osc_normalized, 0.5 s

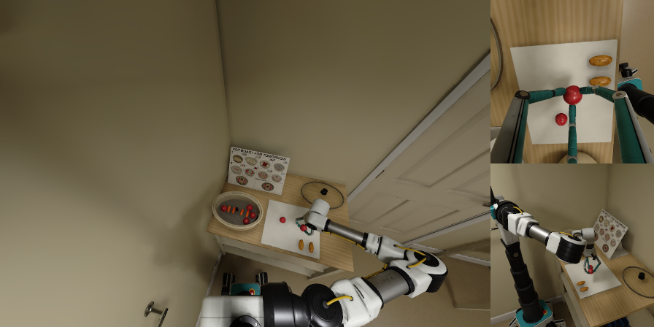R 396 -364 105, 2 -1 -100, -66 75 -2, 32, tips 0 -21 199, 20 11 199, -20 12 199. Base. Camera 48 -12 1195, 61 1 -79, 0 -100 -1

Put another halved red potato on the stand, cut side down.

[0.250, 0.673, 0.219, -0.026, -0.060, 0.129, 0.80, 0.000, 0.000, 0.000, 0.000, 0.000, 0.000, 0.000, 0.000, 0.000, 0.000, 0.000, 0.000]
